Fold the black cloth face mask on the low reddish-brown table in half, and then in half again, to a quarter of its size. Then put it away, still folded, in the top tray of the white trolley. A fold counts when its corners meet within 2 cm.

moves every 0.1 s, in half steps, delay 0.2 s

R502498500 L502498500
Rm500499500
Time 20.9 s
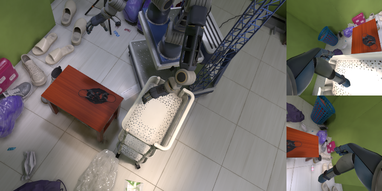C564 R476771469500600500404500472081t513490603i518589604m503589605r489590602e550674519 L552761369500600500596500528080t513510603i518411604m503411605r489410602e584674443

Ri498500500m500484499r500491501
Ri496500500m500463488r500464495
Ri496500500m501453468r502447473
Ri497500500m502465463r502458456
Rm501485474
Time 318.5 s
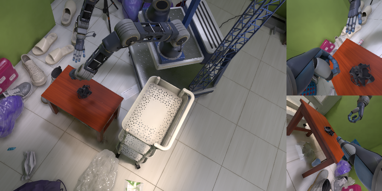C564 R445862485497596473486473405025t546587563i522621581m503627588r485622582e479752538 L448828423510599495587489452000t514466590i516458591m506462553r492464547e515720435

L482450508497482497500
L491472504499490498500
L498488501500496500500
hold
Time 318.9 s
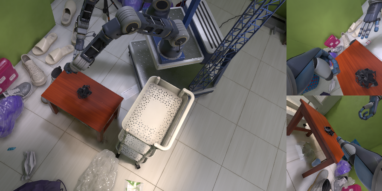C564 R445862485497596473486473405024t546587563i522621581m503627589r485622582e479752538 L443817425513599495593486465000t514466590i516458591m506462553r492464547e515714443

hold
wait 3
L502500500
hold
hold
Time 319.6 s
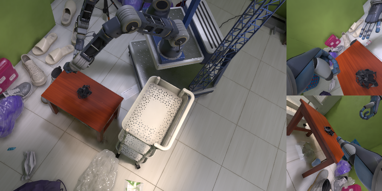C564 R445862485497596473486473405024t546587563i522621581m503627589r485622582e479752539 L443817425513599495593486465000t514466590i516458591m506462553r492464547e515714443

hold
L509516496500508502500t501494496r500500501
L518538492501516502500t500499498i500499498m500500502r500501503
L525556490503524503500t500507501i499490500m499501506r500501504
L528564488503530505500t500511501i498486501r500502506e498546450
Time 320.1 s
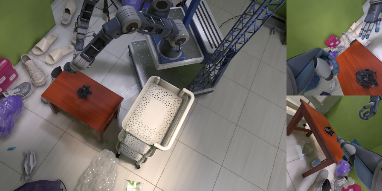C564 R445862485497596473486473405024t546587563i522621581m503627589r485622582e479752538 L445820424512599495591487462000t514467590i516458591m506462553r492464547e515716439

L530570485503530505500r500501505
L532572485503530505500m500500502r500501504
L532570487503532505500m500500502r500501503
L532570487503532505500m500500503
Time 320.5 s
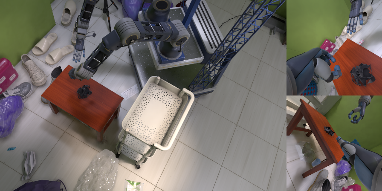C564 R445862485496596473486473405024t546587563i522621581m503627589r485622582e479752539 L451835422508600495581490443009t514476591i514445592m505463559r492466553e515727428

L532572485503530505500m500500502
L530570485503528505500
L523556489503524505500m500500501
L518538492503518503500
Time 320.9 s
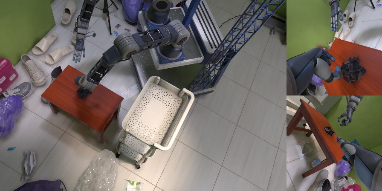C564 R445862485497596473486473405024t546587563i522621581m503627588r485622582e479752539 L457851419504600496566494425011t514477591i514444592m505463561r492467556e516741419

L511518497
L504504499500502500500
hold
L500498500
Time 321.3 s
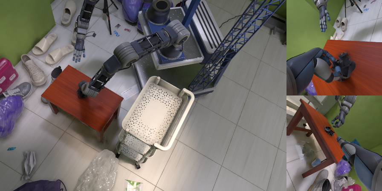C564 R445862485497596473486473405025t546587563i522621581m503627588r485622582e479752539 L460858417502600497557497418011t514477591i514444592m505463562r492467556e516746416

hold
Lt500502503i500496505m500500504
Lt500511510i498487511m499498517
Lt500522513i502476512m499480535
Lt501526509i505474507m500454537
Lt499521503i505483502m501455524
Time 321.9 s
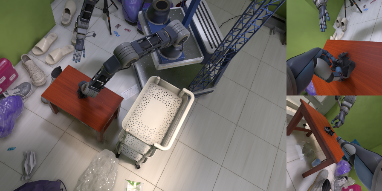C564 R445862485497596473486473405025t546587563i522621581m503627588r485622582e479752538 L460858417502600497557497418022t514484598i513434601m504463574r492467556e516746417

Lt498512500i504494500m501467507
Lt498506499i502498499m501485500
hold
hold
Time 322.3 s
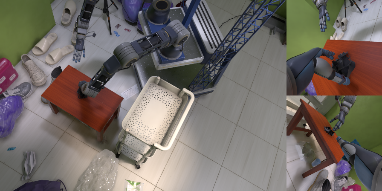C564 R445862485497596473486473405025t546587563i522621581m503627588r485622582e479752538 L460858417502600497557497418080t513509604i519413605m505415606r492467556e516746417

Lm500499500
Lt500488501i500516501m500512500
L502496500500502500500m500512500
L501494502500504500500t500486501i500514501m500511500
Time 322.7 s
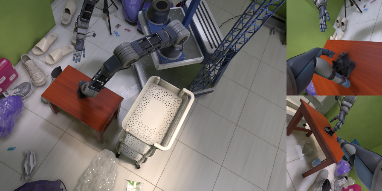C564 R445862485497596473486473405025t546587563i522621581m503627588r485622582e479752538 L460858417502600497557497418080t513508604i520415605m505414606r492467556e516746417

Rm500502497 L503492503500506500500t500488500i500512500m500512500e493496511
L503492503500506500500t500488500i500512500m500512500e493496511
L503496503500506500500t500488500i500511500m500512500e497500505
Rm500502497 L504504501t500489500i500505500m500512500e501508496
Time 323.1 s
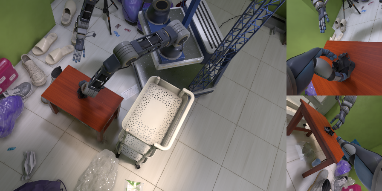C564 R445862485497596473486473405025t546587563i522621581m503627588r485622582e479752538 L461857418502600497554497416046t513491605i520435605m505430606r492467556e515745418

L501514502t500491500i500505500m500506500e499516498
L500520500t500497500m500506500
L500520500t500499500i500501500m500501500
L502520500t500496499i500503499m500504499r500500499
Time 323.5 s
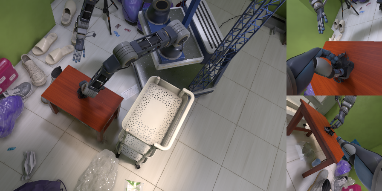C564 R445862485497596473486473405024t546587563i522621581m503627589r485622582e479752538 L461860418502600497553496415026t513480605i520442605m505441606r492467556e515748418

L501522502t500499500i500501500m500501500
L500518500t500495499i500503500m500503499
L500512500t500499500i500499500m500499500
L500506500t500501500m500499500r500500501
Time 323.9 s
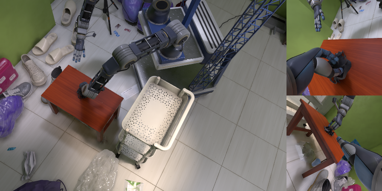C564 R445862485497596473486473405024t546587563i522621581m503627589r485622582e479752538 L461865418502600497553496415022t513478604i520444605m505444605r492467555e515753417

Lt500501500
Lt500501500
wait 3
L497498497t500496500i500504500m500505500
L493498496
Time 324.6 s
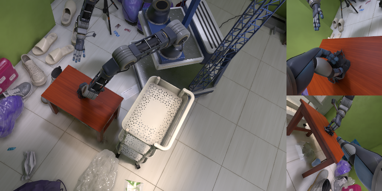C564 R445862485497596473486473405024t546587563i522621581m503627589r485622582e479752538 L461866418502600497553496415022t513478604i520443605m505443605r492467556e515754417

Lt500496500i500504500m500505500
Lt500497500i500504500m500505500
Lt500497500i500504500m500505500
Lt500497500i500504500m500505500
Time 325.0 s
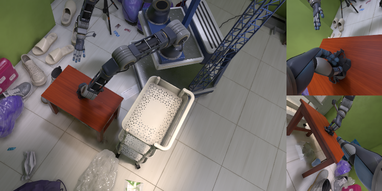C564 R445862485497596473486473405024t546587563i522621581m503627588r485622582e479752538 L460866417502600497553496415012t513474604i520448605m505449605r492467556e514755418

Lt500497500i500504500m500505500
Lt500496500i500504500m500505500
Li500505500m500505500
Lt500496500i500505500m500505500
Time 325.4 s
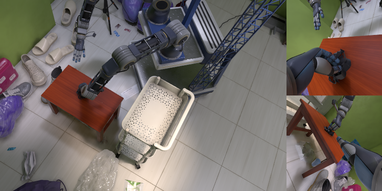C564 R445862485497596473486473405024t546587563i522621581m503627588r485622582e479752538 L460866417502600497553496415003t513470604i520452605m505455605r492467556e514755417

Lt500496500i500505500m500505500
Lt500496500i500505499
Lt500495500i500505498
Lt499494500i500504499
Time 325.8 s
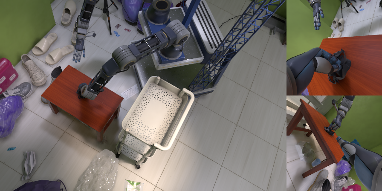C564 R445862485497596473486473405025t546587563i522621581m503627588r485622582e479752538 L460866417502600497553496415000t513467605i520458606m506460606r492467556e514755417

Lt500493499
Lt500493498i499500500m499504498
Lt501487495i498504498m499507496r500500498
Lt501481493i497508497m498510495r500500497
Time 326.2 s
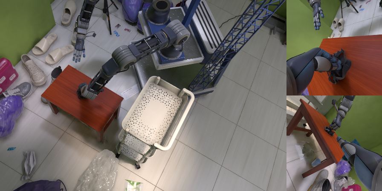C564 R445862485497596473486473405025t546587563i522621581m503627588r485622582e479752538 L460866417502600497553496415000t513465605i521458605m505460607r492467556e514755417

L500492500t501480492i497509496m498511494
L500484500m497510494r500500497
L500476500
L500468500r500500498
L500464500r500500498
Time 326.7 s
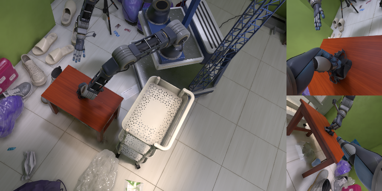C564 R445862485497596473486473405025t546587563i522621581m503627588r485622582e479752538 L460864417502600497553496415000t514462605i521459605m506462606r492467552e515752418

L500466500t499501500i499499501m500497500r500500498
L500472500m500496500r500499500
L500480500r500499503
L500488500r500500504
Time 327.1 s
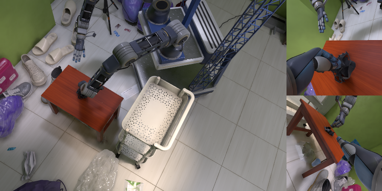C564 R445862485497596473486473405025t546587563i522621581m503627588r485622582e479752538 L459857417502600497553496415000t514464605i521458606m506460606r492466550e515746418

Lt500497499i499501500m499501500
Lt500496498m499501499r500500502
hold
Lt500494498i499503499m500502499
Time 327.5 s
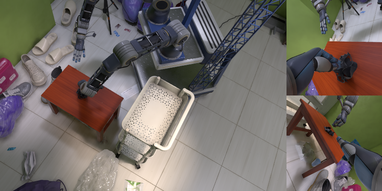C564 R445862485497596473486473405025t546587563i522621581m503627588r485622582e479752538 L459855417502600497553496415000t513464605i520457606m505458605r492466554e515745418

Lt501487495i498507497m500505497r500500499
Rm500502497 Lm500506497r500500498
Lt501490497i499505498m500504498r500500498
Lt501489496i498506498m499505498r500500498
Rm500502497 Lt501491496i498505498m499504498r500500498
Lt500494498i499504499m500502499
Lt500497499i499503499m500501499
Lt500495498i499503499m500502499r500500501
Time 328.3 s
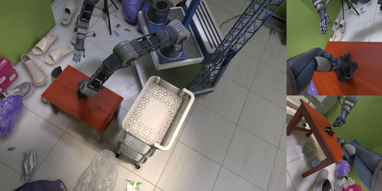C564 R445862485497596473486473405025t546587563i522621581m503627588r485622582e479752538 L459855417502600497553496415000t513462604i520458605m505459605r492466551e515745418

Lt500496498i499502499m500501499r500500502
Lt500494498i499503499m500502499
Lt501491497i499504498m500503498
Lt501489496i499504498m500504498r500499499
Lr500499498
Lt501488495i498506497m499505497
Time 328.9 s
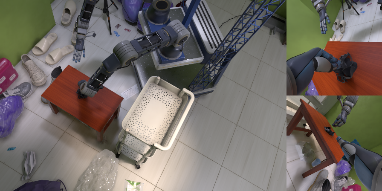C564 R445862485497596473486473405024t546587563i522621581m503627588r485622582e479752538 L459855417502600497553496415000t513462604i520458605m505459605r492466552e515745418

Lt501488495i498507497r500500498
Lt501487495i498508497m499506497r500500498
Lt502485494i497509497m500507497r500500498
Lt502487494i497508497m500506497r500499498
Lt501494497i498505498m501503498
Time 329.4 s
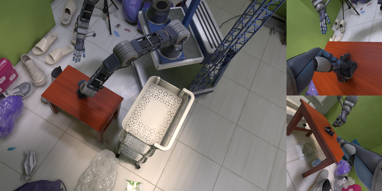C564 R445862485497596473486473405024t546587563i522621581m503627588r485622582e479752538 L459855417502600497553496415000t513460603i521458605m504460604r492465549e515745418

Lt500499499i499502499m501500499r500500501
Lt501495498i499502499m501501499r500501503
Lt501491497i498504499m500503499r500501502
Lt501489496m500504498
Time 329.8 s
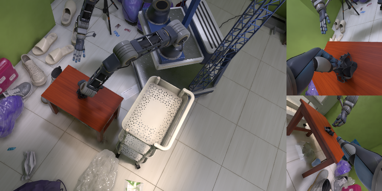C564 R445862485497596473486473405024t546587563i522621581m503627588r485622582e479752538 L459855417502600497553496415000t513462604i520459605m505460604r492464549e515745418

Lt501492497i499504498m500503498r500500499
Lt500495498i499504498m500502499r499500500
Lt500493498i499505498
Lt501490496i498507498m499504498
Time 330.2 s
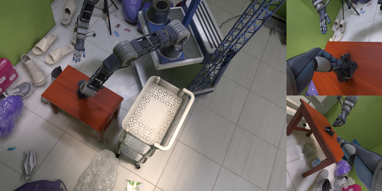C564 R445862485497596473486473405025t546587563i522621581m503627588r485622582e479752538 L459855417502600497553496415000t513461604i520458606m505460604r492465550e515745418

Lt500491497i498506498r500500499
Lt500495498i498505498m500503499r501500500
Lt500496498m500502499
Lr500500501
Lt500495498r500500501
Lt501491497i498506498m500504498
Lt501490496i498507497r500500499
Lt500493497i498506498m500503498
Lt500497499i498504499m500501499r500500499
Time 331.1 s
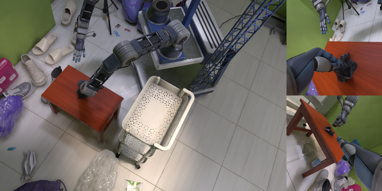C564 R445862485497596473486473405025t546587563i522621581m503627588r485622582e479752538 L459855417502600497553496415000t513460604i521458605m505460605r492465550e515745418

Lm500502499r500500501
Lt500498499m500501499r500500502
Lt500498499i499503499r500501503
Lm499500500
Lt500495498i499504498m500502499
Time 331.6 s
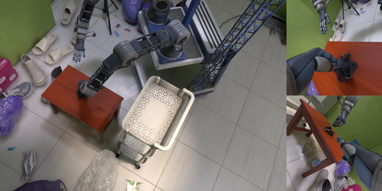C564 R445862485497596473486473405025t546587563i522621581m503627588r485622582e479752538 L459855417502600497553496415000t513461604i520458606m505460604r492465551e515745418

Lt500493498i498505498
Lr500499499
Lt500495498i499503499
Lt500498499i499501499m499500500
Lr500501501
Lt500496499i499503499m500501500
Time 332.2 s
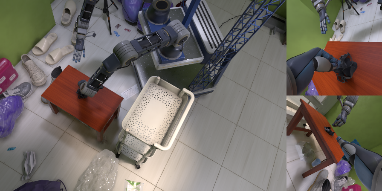C564 R445862485497596473486473405025t546587563i522621581m503627588r485622582e479752538 L459855417502600497553496415000t513462604i520458605m505460604r492465552e515745418

Lt501493498i499504499m500502499
Lt501494498i499503499m500501499r500500499
Lt500498499i499502499m500500499r500499500
Lt500497499i499503499m500501500
Lt500494498i498505498m500502499
Rm500501498 Lt501492497i498506498m500503499r500500499
Lt500495498i499505498m500502499
Rm500502497 Li499505498
Rm500502497 Lt500499500i499503499m500501500
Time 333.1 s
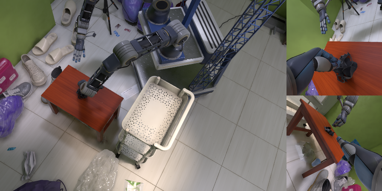C564 R445862485497596473486473405025t546587563i522621581m503627588r485622582e479752538 L459855417502600497553496415000t513460604i520457606m505460605r492465552e515745418

Lt500498499r500500501
Lt500498499m500499500
Lt500499500r500500502
Lt500496499i499503499m500501499
Lt500495498
Lt500496499
Lt500497499
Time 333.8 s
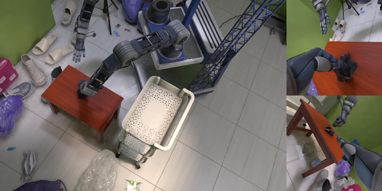C564 R445862485497596473486473405024t546587563i522621581m503626589r485622582e479752538 L459855417502600497553496415000t513461604i521458606m505460604r492466554e515745418

hold
Li499503499
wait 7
Rm500501499
Rt505497501i499498503m500502498
Rt518480512i496490510m499476515r500488510
Rt516455528i492479518m500434513r502450519
Rt493433538i492473518m501416482r505420497
Rt456424530i495478513m502439458r506431466
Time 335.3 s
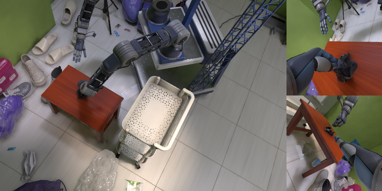C564 R445862485497596473486473405023t562569574i518611591m503598605r486604595e479752538 L459855417502600497553496415000t513461604i521458606m505460604r492466554e515745418

Rt455447516r505464457
Rt469467501
Rm501499495
Rt492493498r500499497
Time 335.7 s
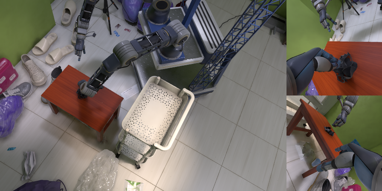C564 R445862485497596473486473405054t521496605i513589604m505537564r492534559e479752538 L459855417502600497553496415000t513461604i521458606m505460604r492466554e515745418

Rm500500499
R498494489500502500500t496507500i499491499r500500499 L503492497500498502500
R497484468504508499500t498511496i499484491 L512482486498490500500
R495474443507514498500t500512494i500484488 L518470476497480497500
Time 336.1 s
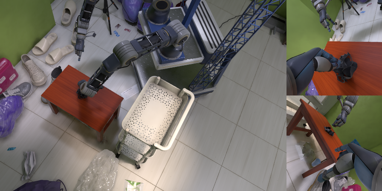C564 R445862484496596473486473405057t513491604i513586604m505536562r492534556e479752538 L460855417502600497553497415000t513461604i521458606m505460604r492466554e516744418

R490468423509518498500t500513487i501489489 L523464464495474497500
R488464413509522498500t500512490i501490495 L527464457495470497500e520454494
R489462409509522496500t500511493i501490498 L527472455495468495500
R489460409511522497500t501510497i501490499 L528484453497468495500
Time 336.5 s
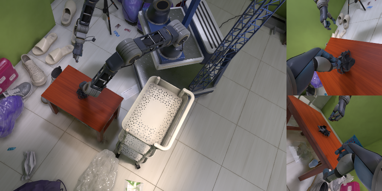C564 R443856469495598480473479406030t513509593i513567592m505537562r492534555e480745529 L464848409505600494568493427000t513461604i521458606m505460604r492466554e520735416

R489460409511522498500t501511499i500495500 L528494451497468495500
R489464409511522498500t500505500i500499500 L526498451497468495500
R491470407511522497500t499499499i500498499m500500499r500500499 L526498451497468495500
R497482409509524496500t500499500i500498500m500500501r499500500 L527498449497468495500
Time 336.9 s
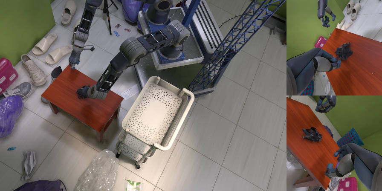C564 R440848449495599489457488411014t514521591i514558592m505536562r492534555e484740514 L470846399510599494583488446000t513461604i521458606m505460604r492466554e524731413

R503498412507528496500t501502500r500500501 L527498449497468495500
R506508415507532496500m500500501r500500501 L525498455497472495500
R508518416507534496500t500501500i500498500 L519498465499478498500
R510520422507530498500t500503499i501495499m500500498r500500498 L511498478498486500500
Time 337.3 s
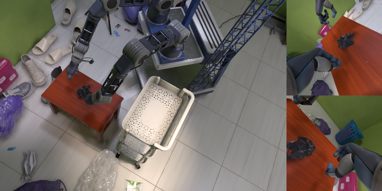C564 R441848430498600496439496421013t514521591i514557592m505536563r491534556e492740491 L476846388515599495593484467000t513461604i521458606m505460604r492466554e527730410

R510516441504522499500t500500499i500499500m500500499r500500499 L506498491
R505510462502514499500t500501500i500501500 L502498500
R502504484m500500501r500500501
R500498498500502500500
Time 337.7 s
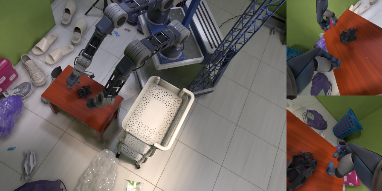C564 R442852417500600500426500433011t514522590i515555591m505536562r492534555e502747476 L478846385516599495595483473000t513461604i521458606m505460604r492466554e528730409

hold
R502498500
hold
hold
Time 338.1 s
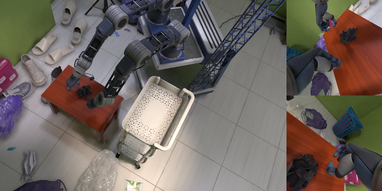C564 R443852416500600500425500434011t514523590i515556591m505536562r491534556e502748475 L478847385516599495595483473000t513461604i521458606m505460604r492466554e528730409

L500496502
hold
L500498502
hold
hold
